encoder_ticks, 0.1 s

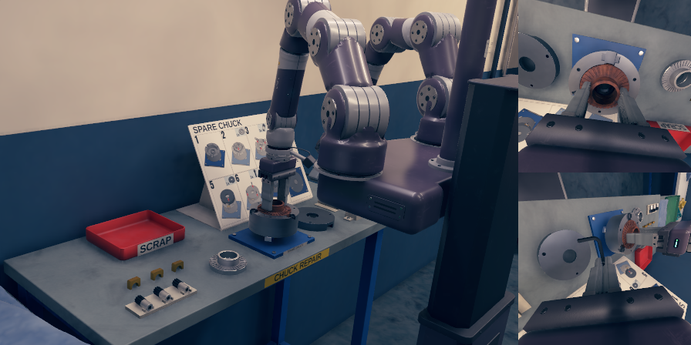R joints 21 26 58 76 53 55 -68, 389 -163 144, -2 71 -71, -1 71 71, 5. L joints -28 42 21 103 0 15 30, 382 15 107, 0 0 -100, -3 100 0, 51. Torso joints 859. Base. Camera -486 1050 616, 64 -71 -30, -73 -68 7
2293,2346,2708,2916,2649,2671,1276,5,1725,2523,2282,3222,2050,2214,2385,51,859,0,0,2048

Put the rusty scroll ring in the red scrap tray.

2293,2346,2708,2916,2649,2671,1275,0,1724,2511,2279,3228,2043,2223,2393,41,860,0,0,2048
